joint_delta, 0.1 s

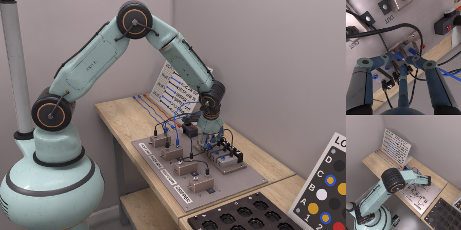R joints 29 36 103 41 40 -82, 503 -169 89, 26 30 -92, 89 29 35, 27, tips 0 -33 147, 13 8 147, -13 8 147. Torso joints 318. Camera -279 -1015 755, 53 73 -44, 81 -59 -2

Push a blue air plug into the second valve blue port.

R503510495522508480501t500500500i500500500m500500500
